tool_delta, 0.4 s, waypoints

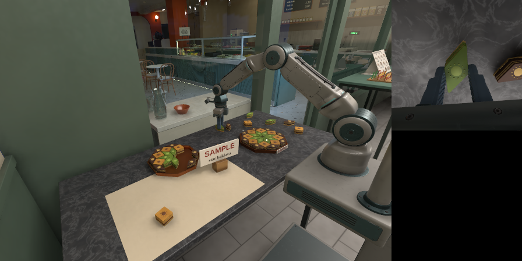R 122 492 1052, 0 100 0, 45 0 89, 30. Base. Camera 1415, -3 44 90, 100 6 0

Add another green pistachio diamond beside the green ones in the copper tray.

R528359471500500487496 B500500500
